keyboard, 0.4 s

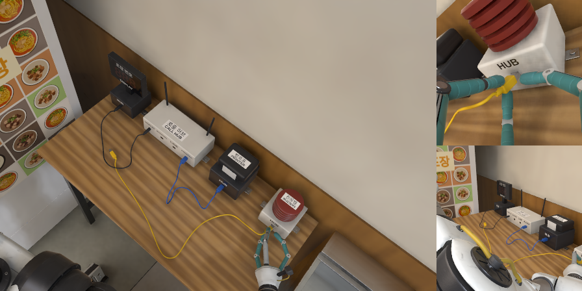R 305 1284 424, 14 29 95, 38 87 -32, 19, tips 0 -13 200, 19 11 196, -12 4 202. Base. Camera 1335, 9 86 51, 99 -10 0

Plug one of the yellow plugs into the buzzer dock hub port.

> d5 f3 w5 q3 x15
